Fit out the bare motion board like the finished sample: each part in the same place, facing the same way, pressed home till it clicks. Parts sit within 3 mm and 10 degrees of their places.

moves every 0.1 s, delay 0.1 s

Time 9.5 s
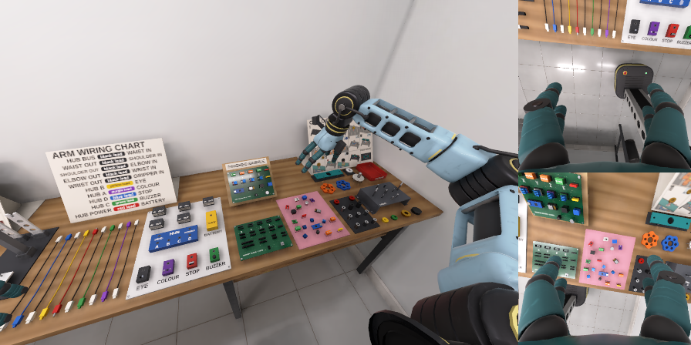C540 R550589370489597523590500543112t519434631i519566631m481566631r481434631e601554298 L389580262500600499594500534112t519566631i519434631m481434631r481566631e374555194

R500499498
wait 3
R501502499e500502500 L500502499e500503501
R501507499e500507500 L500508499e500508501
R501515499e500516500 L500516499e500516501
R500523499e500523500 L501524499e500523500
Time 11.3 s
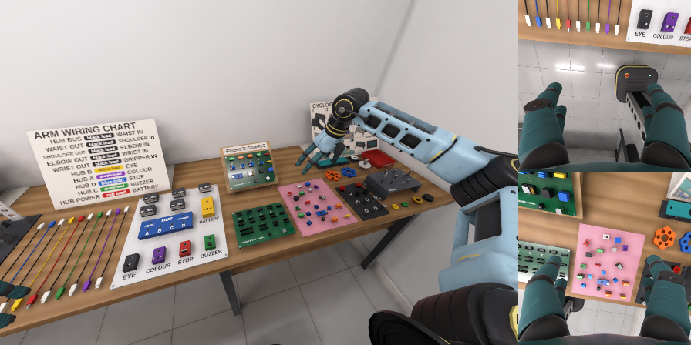C540 R550591370489597523590500543112t519434631i519566631m481566631r481434631e602554298 L389582262500600499594500534112t519566631i519434631m481434631r481566631e374555193

R500523499e499527501 L500524499e499527502
R500517499e499523501 L500517499e499523503
hold
hold
hold
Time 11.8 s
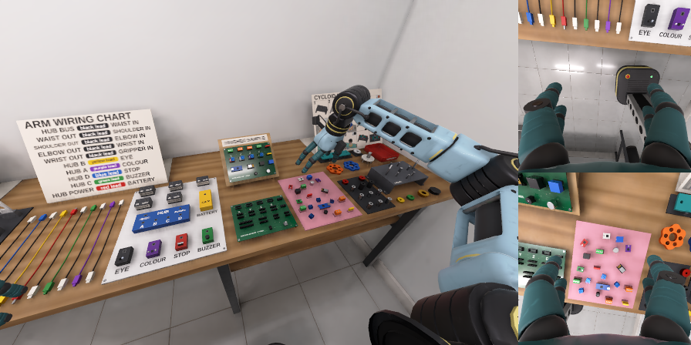C540 R550589370489597523590500543112t519434631i519566631m481566631r481434631e602554298 L389580262500600500594500534112t519566631i519434631m481434631r481566631e374555194

hold
R497497493501507501500t500503500i500497500m500497500r500504500
R493496486501515501500t500512500i500488500m500488500r500512500
R491501480502526501500t500512500r500512500
R491510478502535501500t500511500i500489500m500489500r500511500
R492518479503541500500t500511500i500489500m500489500r500511500
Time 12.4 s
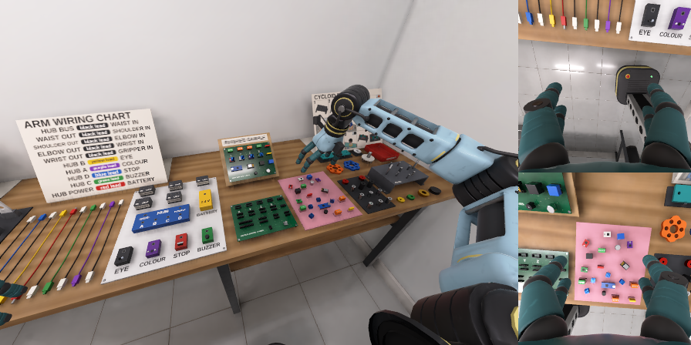C540 R548589366493596526597500526094t519445631i519556631m481556631r481444631e603554297 L389580262500600499594500534112t519566631i519434631m481434631r481566631e374555194

R494523482503544500500t500511500i500489500m500489500r500511500
R495525483503546500500t500511500i500489500m500489500r500511500
R496525484503547500500t500511500i500489500m500489500r500511500
R496525484503547499500t500511500i500489500m500489500r500511500
R496524484503547499500t500511500i500489500m500489500r500511500
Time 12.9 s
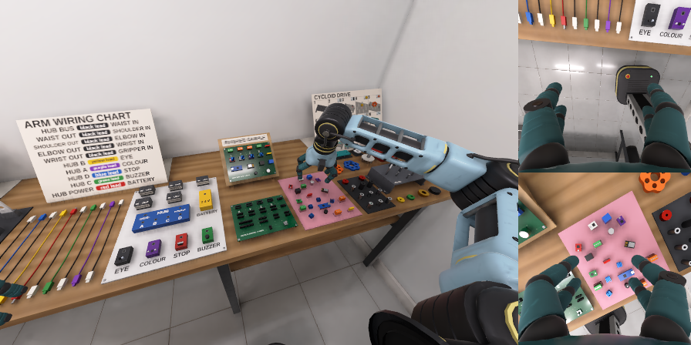C540 R546599359513595529591500459061t519463631i519540632m481540632r481461632e601556299 L389580263500600499594500534112t519566631i519434631m481434631r481566631e374555194

R495524482503547498500t500512500i500489500m500489500r500511500e483503516 Le500500502
R493523479503547498500t500512500i500488500m500488500r500512500
R491519476503546497500t500513500i500488500m500488500r500512500
R489517474502543497500t500506499i500487499m500487499r500513499
R491519478501536497500t500506499i500494499m500494499r500506499
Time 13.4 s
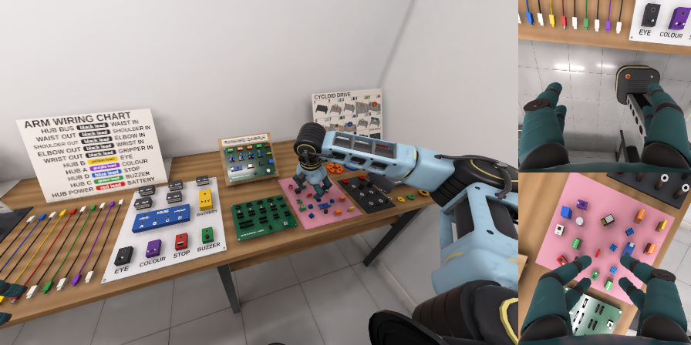C540 R544607352529593520554501416030t519479632i519525632m481525632r481475632e594558305 L389580263500600499594500534112t519566631i519434631m481434631r481566631e374555194

R494523485501527498500t500503500i500494500m500494500r500506500
R497518492500517499500t500507498i500491497m500491497r500509497
R500511497t500501500i500497500m500497500r500503500
Rt500508498i500487496m500487496r500512496
R501501499t500498501i500502501m500502501r500498501
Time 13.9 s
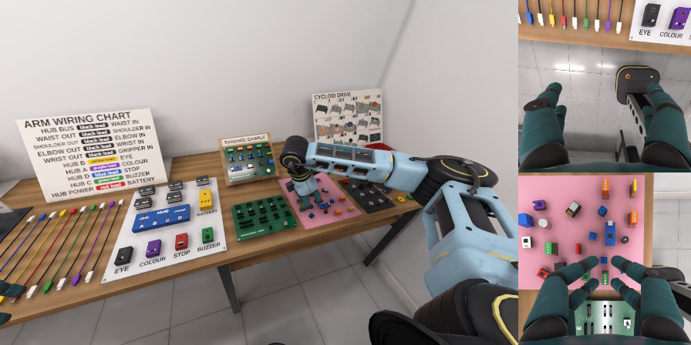C540 R542614347536593510526501403015t519485630i519516630m481516630r481485630e591560308 L389580262500600499594500534112t519566631i519434631m481434631r481566631e374555194

hold
hold
hold
hold
hold
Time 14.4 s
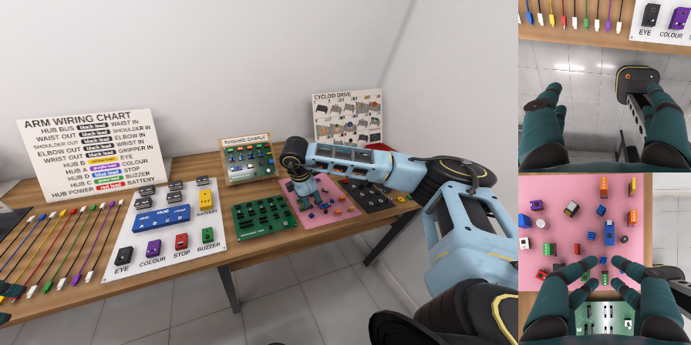C540 R542614347536593510526500403018t519483631i519517631m481517631r481483631e591560308 L389580262500600499594500534112t519566631i519434631m481434631r481566631e374555194

R501500500
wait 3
R501503499
R501506499
R501510499500501501500
R500512499
R500512499
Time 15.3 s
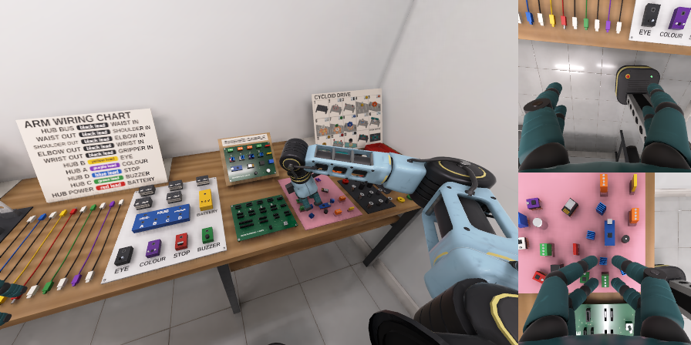C540 R542617347536593510525500403018t519483631i519517631m481517631r481483631e591561308 L389580262500600499594500534112t519566631i519434631m481434631r481566631e374555194

R500509499
R501506499
hold
hold
hold
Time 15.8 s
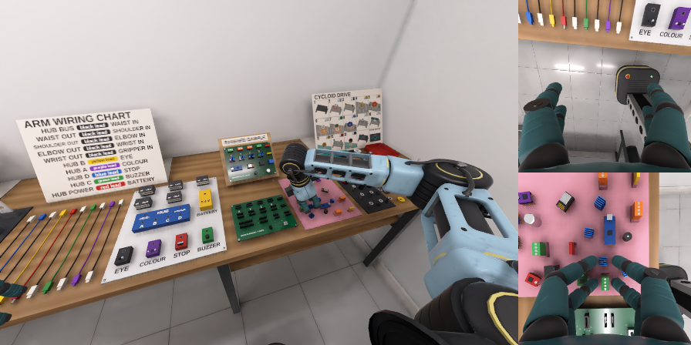C540 R542619347536593510525501403018t519483631i519517631m481517631r481483631e591562307 L389580262500600499594500534112t519566631i519434631m481434631r481566631e374555194

hold
Rt500505500i500496500m500496500r500504500
hold
Ri500496500m500496500r500504500
Rt500505500i500495500m500496500r500504500
Rt500505500m500496500r500504500
Ri500496500m500500501r500502500
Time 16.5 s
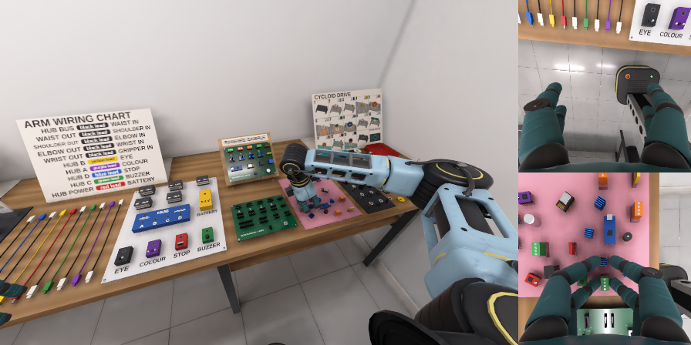C540 R542619347536593510525501403007t519489631i519512631m481513631r481487631e591562307 L389580262500600499594500534112t519566631i519434631m481434631r481566631e374555194

Rt500505500i500495500m500501500r500499500
Rt500504500
R501494499i500495500m500500499
R502484499t500502499i500496498m500494498r500505498
R510480492t500512494i500481490m500479491r500521491
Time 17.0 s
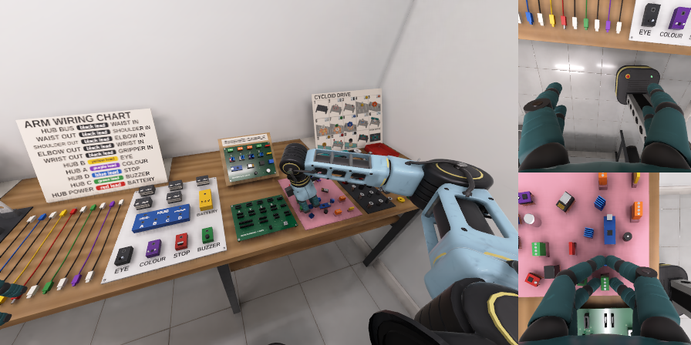C540 R542618347536593510525501403000t519494631i519508632m481514631r481486631e591561307 L389580262500600499594500534112t519566631i519434631m481434631r481566631e374555194

R523483480t500508496i500489494m500486495r500513495
R532492472t500503498i500496498m500495498r500505498
R534500471t500502499i500497498
R527507477t500501499
R516512486i500497498m500494498
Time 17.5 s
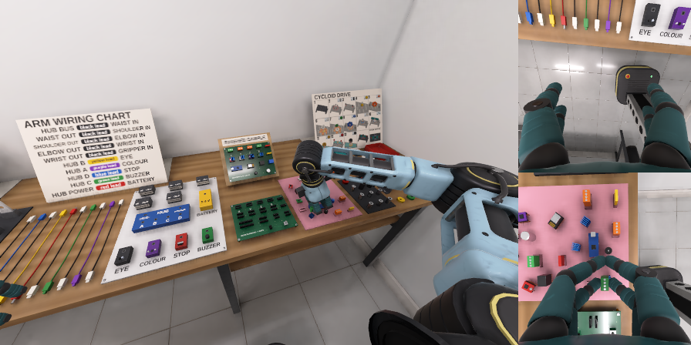C540 R551614339535593511525501403000t519495631i519508631m481512631r481488631e601560299 L389580262500600499594500534112t519566631i519434631m481434631r481566631e374555194

R507513493
R503509497500500499500
hold
hold
hold
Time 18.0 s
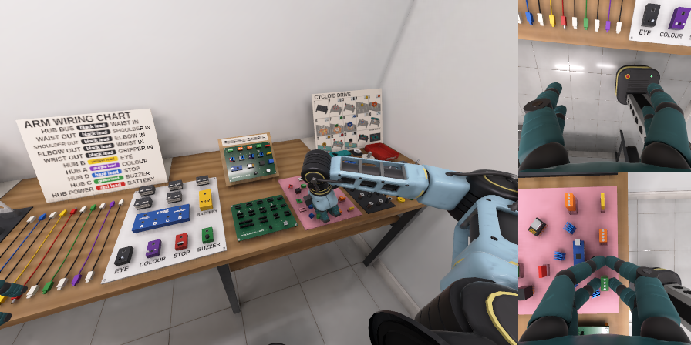C540 R554618337536593510525501403000t519495630i519508630m481512631r481488631e603561297 L389580263500600499594500534112t519566631i519434631m481434631r481566631e374555194

hold
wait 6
R501502499499500501500
R501503499499500502500
R501504499
hold
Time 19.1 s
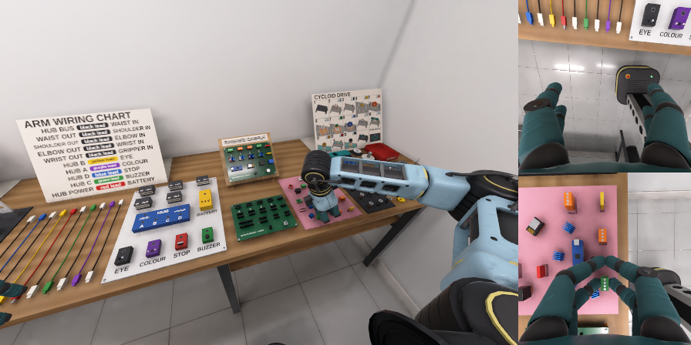C540 R554619337535593510525500403000t519495630i519508630m481512631r481488631e603561297 L389580263500600499594500534112t519566631i519434631m481434631r481566631e374555194

R501502499
R500502499
hold
hold
hold
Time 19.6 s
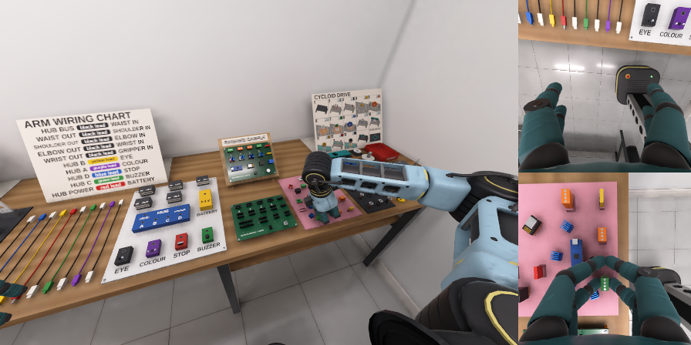C540 R554620337534593509525500403000t519495630i519508630m481512631r481488631e603561297 L389580263500600499594500534112t519566631i519434631m481434631r481566631e374555194

Rt500500499i500498499m500495498
R501500500t500494500i500504500m500500499r500500499
Rt500488501i500510501m500505500r500495500
Rt500487501i500512501m500506500r500493500
Ri500509501m500506501r500493501
Rt500496500m500504500r500496500
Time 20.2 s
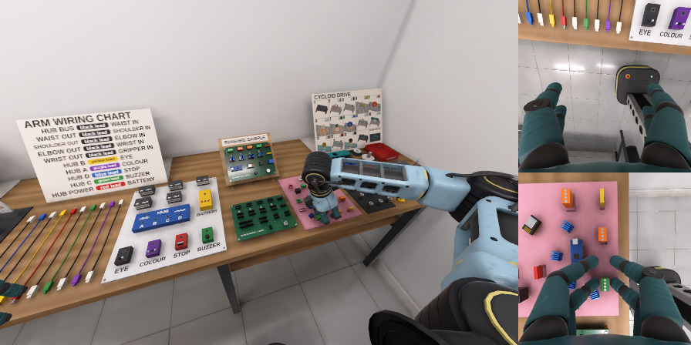C540 R554620337534593509525500403020t519482631i519518631m481517631r481482631e603561297 L389580263500600499594500534112t519566631i519434631m481434631r481566631e374555194

Ri500501500m500502500r500499500
hold
R500493499
R500482499500500499500
R496471503501501495500e490492511
R489464510503502489500e477489524
